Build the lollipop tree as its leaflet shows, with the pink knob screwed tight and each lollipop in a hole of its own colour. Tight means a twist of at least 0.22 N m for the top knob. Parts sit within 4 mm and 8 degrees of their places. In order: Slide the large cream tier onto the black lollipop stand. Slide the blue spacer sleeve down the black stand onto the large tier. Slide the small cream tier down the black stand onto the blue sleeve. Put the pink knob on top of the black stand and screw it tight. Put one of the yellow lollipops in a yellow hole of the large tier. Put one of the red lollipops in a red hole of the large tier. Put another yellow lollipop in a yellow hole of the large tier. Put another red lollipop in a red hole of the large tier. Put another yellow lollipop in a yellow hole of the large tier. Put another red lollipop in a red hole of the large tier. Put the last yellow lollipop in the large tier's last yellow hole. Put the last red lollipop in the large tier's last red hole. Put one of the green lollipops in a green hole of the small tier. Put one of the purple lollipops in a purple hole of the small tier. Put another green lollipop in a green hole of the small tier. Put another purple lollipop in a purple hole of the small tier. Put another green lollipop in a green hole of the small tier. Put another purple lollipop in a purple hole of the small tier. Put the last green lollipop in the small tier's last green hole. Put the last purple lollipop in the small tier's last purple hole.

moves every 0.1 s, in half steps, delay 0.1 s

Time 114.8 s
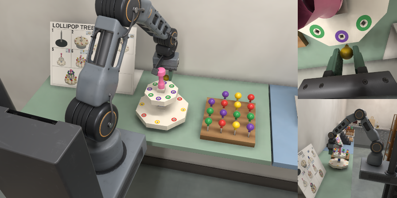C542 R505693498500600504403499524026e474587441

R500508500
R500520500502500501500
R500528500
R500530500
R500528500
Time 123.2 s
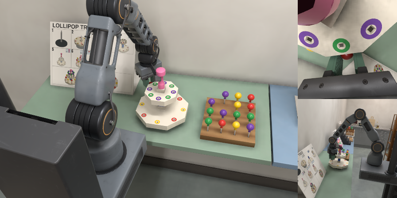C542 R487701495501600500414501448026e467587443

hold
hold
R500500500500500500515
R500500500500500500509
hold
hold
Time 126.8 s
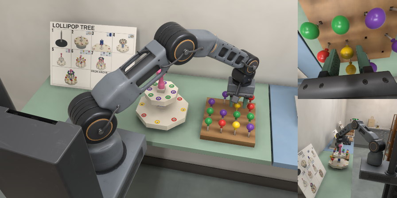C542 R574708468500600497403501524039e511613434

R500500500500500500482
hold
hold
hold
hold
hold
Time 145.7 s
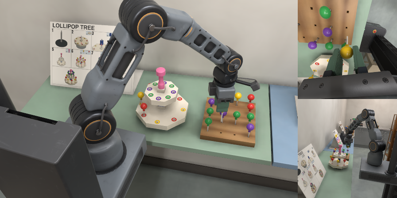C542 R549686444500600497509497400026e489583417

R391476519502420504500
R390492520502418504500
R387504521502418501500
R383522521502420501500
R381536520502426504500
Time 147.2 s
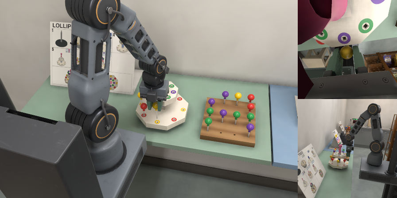C542 R494693453500600500597500476026e463574415

R502510497499500502500
R502514497498500503500
R501516498
R501522498
R500526500
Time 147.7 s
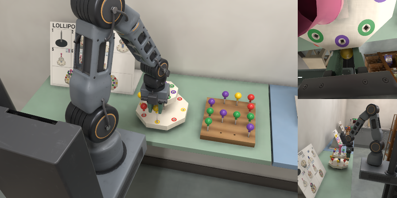C542 R494697453499600499597501476026e466575418

R500526500
R500522500
R500514500
hold
hold
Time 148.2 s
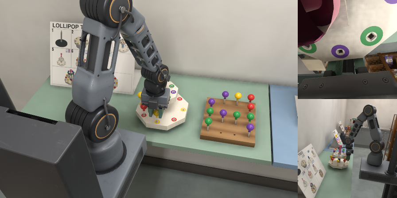C542 R494702453499600499597501476026e469577422

R500502500500500500515
R500502500500500500509
hold
hold
R500500500
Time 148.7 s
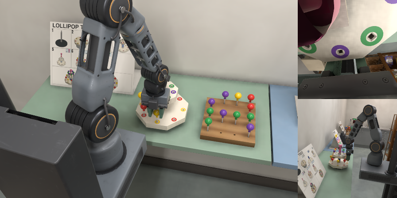C542 R494702453499600499597501476036e470577423

hold
R500496500
R500482500
R502464497500500500504
R509450485500502500500
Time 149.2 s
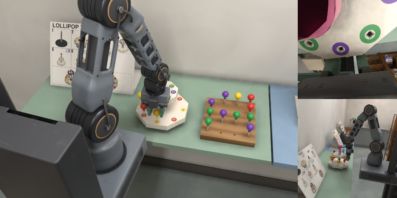C542 R494700453499600499597501476035e469576421

R522448476500504500500
R556458477500506500500
R593472488497510501500
R619484499497518501500
R627492506498524499500
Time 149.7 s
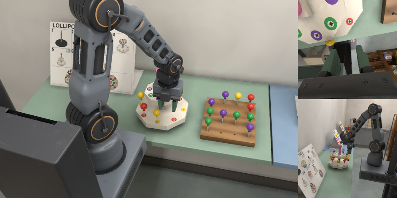C542 R508689448498600499595501470039e466574413

R628496511498524499500
R631500515497522498500
R631502515498522496500
R631502515499522497500
R630502517499522497500
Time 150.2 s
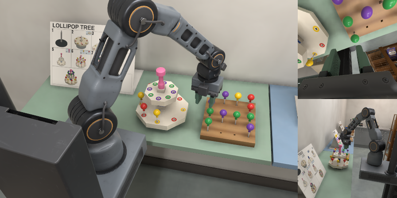C542 R542688452499600497587500451039e485582420

R631504518498522499500
R630506520498524496500
R625508521498524496500
R611516524499518497500
R592524529501510498500
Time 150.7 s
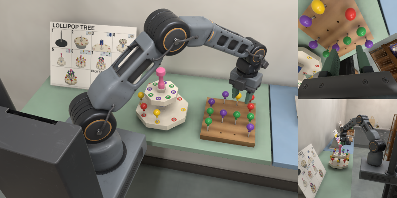C542 R575689456499600496575498434039e505599425

R553538532501506498500
R518550532499506497500
R502558524
R499560513
R500554504
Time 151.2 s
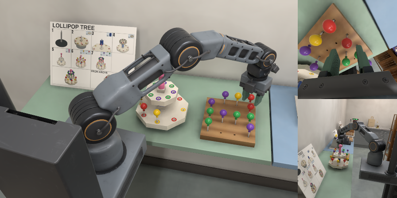C542 R585700463499600496572498431039e515617430

R500544500
R500526500
hold
hold
hold
R499500497500500500495
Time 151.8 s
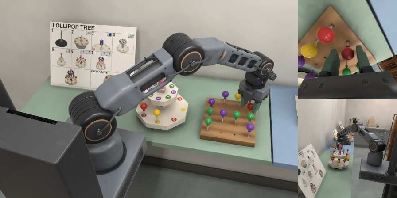C542 R585708464500600496572497431039e516621432

R499500495502500501482
hold
R500498500500500500500
hold
R499496502
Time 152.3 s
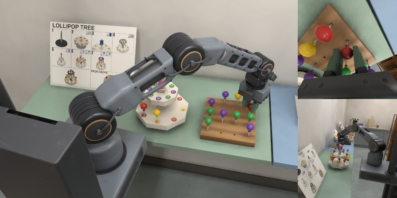C542 R585708463499600496572498431026e516621431

R500482500
R499464502500498500494
R490442501500496500500
R477432500500492500500
R446428496502480501500
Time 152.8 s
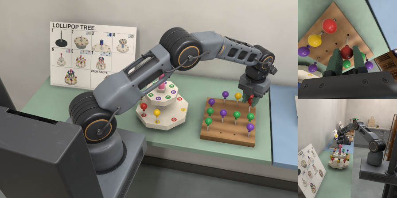C542 R583699463500600496574498432026e514616431

R419434491501464503500
R399438489501450503500
R390446490501440503500
R383458489502432504500
R379472488502426504500
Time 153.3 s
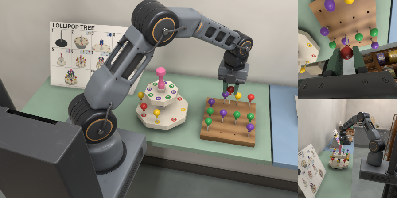C542 R560682461501600498594499467026e498593426

R376490489502426504500
R374506488501428503500
R377522487501432503500
R382534488501438503500
R395542489502450501500
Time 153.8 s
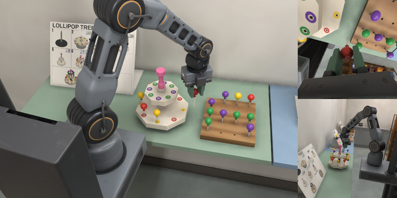C542 R527683457500600499595500531026e477579419

R415542491502462501500
R445540495502478501500
R473534498
R491520499
hold
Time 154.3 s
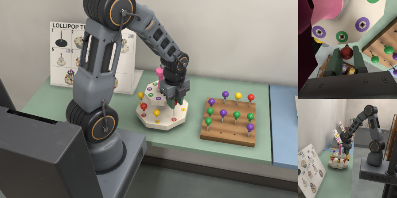C542 R511693456500600500585500552026e472577419

R498500499
hold
R500502500
R503506499
R503512499499500502500
R503518499
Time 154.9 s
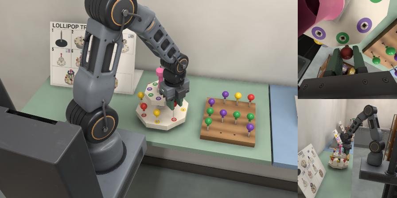C542 R511694456500600500586500552026e473577420

R503520499
R501522498
R500524500
R500524500
R500522500
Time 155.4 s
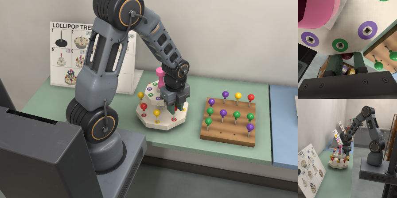C542 R512700455499600500586501552026e477579423

R500514500
hold
hold
R500500500
hold
hold
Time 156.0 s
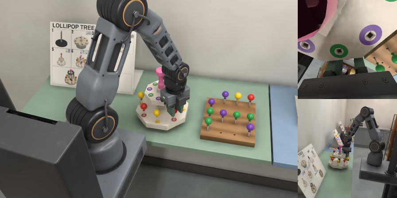C542 R512702455499600500586501552026e478581425

hold
R500500500500500500515
R500500500500500500509
hold
hold
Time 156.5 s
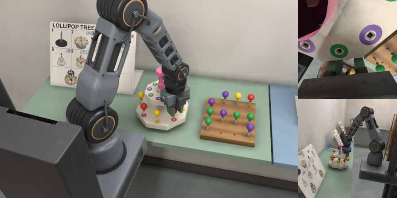C542 R512702455499600500586501552029e478581425

hold
hold
R500494500
R500478500
R502464501500500500504
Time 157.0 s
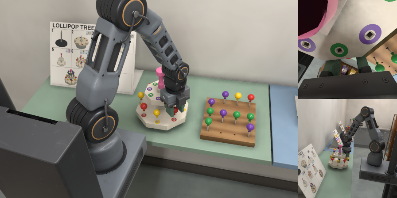C542 R512701455499600500586501552035e478581424

R502460501
R513464505500498500500
R538476514
R567488524500496500500
R593494535497490501500
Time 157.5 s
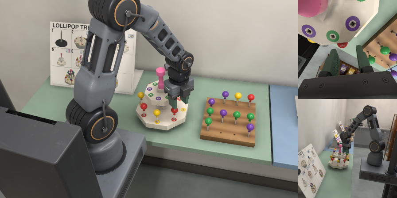C542 R517693457499600500585501553039e475578421

R610496542497486501500
R616498544498484499500
R617500542498484499500
R616500544498486499500
R616502544498484499500
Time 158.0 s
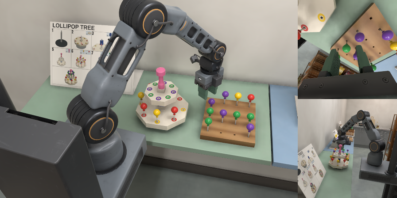C542 R546692468499600497578502563039e491589429

R616504544499484497500
R611504541499486497500
R595506536501490498500
R571514529
R540524515500498500500
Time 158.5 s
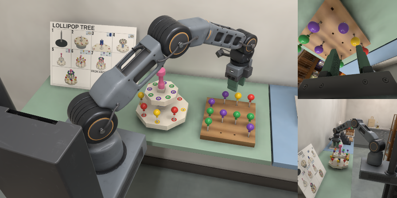C542 R574693479500600496570503572039e507610437

R516536505
R502548501
R500554500
R500550500
R501534498
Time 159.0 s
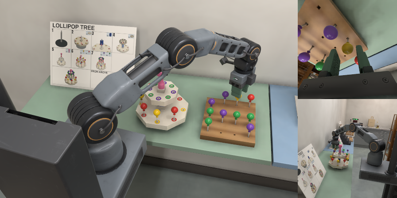C542 R577704480500600496569503572039e512621439

R498516499
R500504500
hold
hold
R501500498501500498495
R503500499499500497482
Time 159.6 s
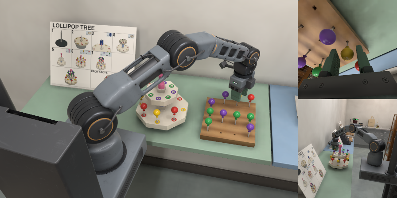C542 R577708480500600496569503572039e513623439

hold
R500500500
hold
hold
hold
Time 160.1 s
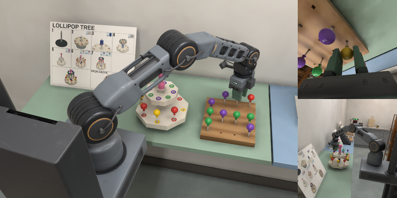C542 R578708479501600496569502572026e513623439

R500498500
R500484500499500502494
R500462500
R501432503500498500500
R495412501502494501500
R476414497502492501500
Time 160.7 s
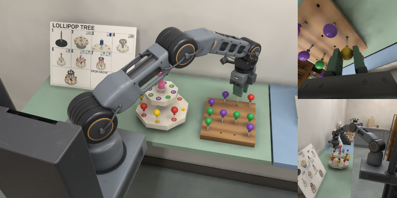C542 R578700480500600496569503572026e511619439

R451430492502488501500
R422452486502478501500
R401470483502470501500
R386484481502468501500
R380492479502468501500
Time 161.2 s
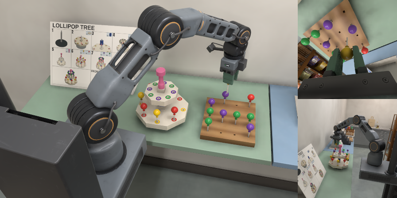C542 R563684477501600498556501583026e499598434

R378500478501468503500
R381504478501468503500
R387510479502474501500
R399516482502480501500
R433526488501486503500
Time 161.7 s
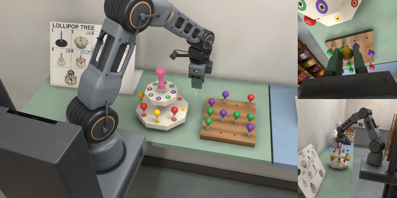C542 R531684471501600499531500595026e481582426

R466534494501490503500
R489540498
R497538501
R497524501
R500508500
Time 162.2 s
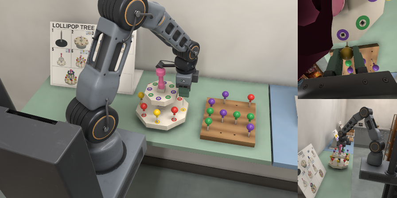C542 R522692470500600500524500597026e479582427

hold
hold
R502506501
R502514501
R502520501499500497500
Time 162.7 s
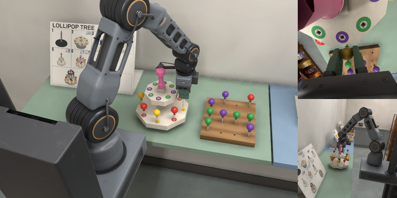C542 R522694470500600500524500597026e480583428

R502520501
R499522502
R500524500
R500524500
R500520500
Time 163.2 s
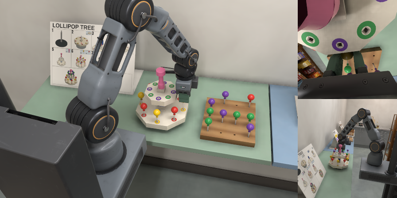C542 R522699470501600500524500597026e482585431

R500512500
hold
hold
R500500500500500500515
R500500500500500500509
hold
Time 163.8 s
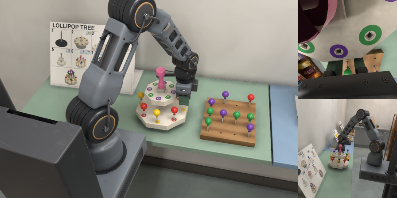C542 R522702470501600500524500597026e484586432

hold
hold
hold
R500498500
R500484500
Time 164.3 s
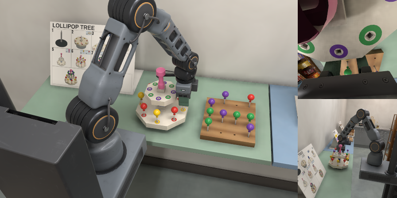C542 R522702470501600500524500597035e484586432

R500468500500500500504
R500458500
R506460501500502500500
R530472504
R557484506499504502500
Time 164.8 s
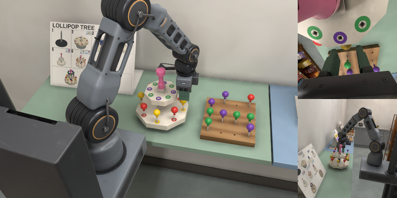C542 R523694470502600500525500597039e480583429

R590492509499514502500
R609496512499526502500
R619498511497532501500
R621500512498532499500
R623500513498532499500
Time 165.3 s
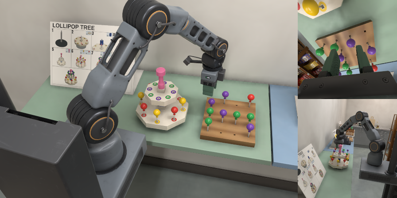C542 R549692473500600498543502590039e492591431

R621500512498532499500
R617502511498532499500
R612504511498530499500
R599508510498522499500
R583510510498512499500
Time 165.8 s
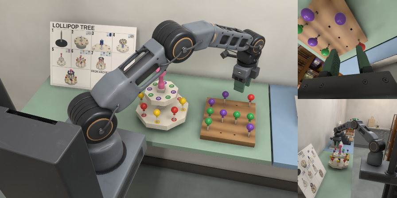C542 R580692476499600497566503575039e510613435

R554518507
R526530504501502498500
R507544500501502498500
R500552500
R500552500
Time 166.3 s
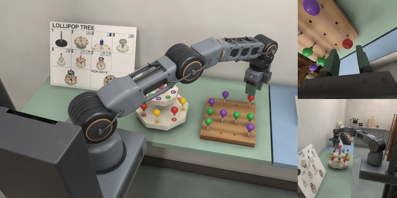C542 R589700477499600497569503572039e518633437

R500542500
R500528500
hold
hold
hold
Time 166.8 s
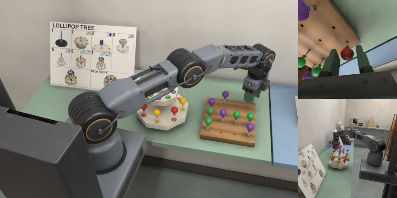C542 R590708477499600497569503572039e518638437

R500500500500500500482
hold
hold
hold
hold
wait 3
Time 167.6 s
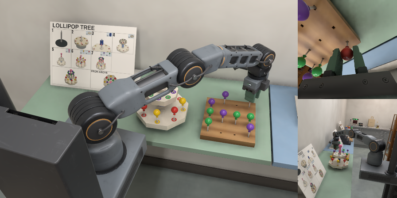C542 R590708477499600497569503572026e518638437

R500494500500500500494
R500480500
R497460501
R489440503500498500500
R473428507500490500500
R445428509500476500500
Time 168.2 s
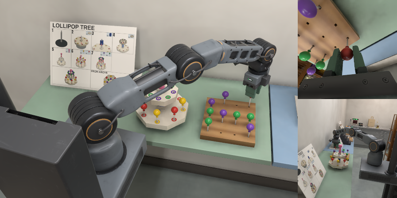C542 R589700477499600497569503573026e517632437

R418434512502460501500
R400440515501448503500
R393448515501438503500
R388460517502430504500
R383474516502426504500
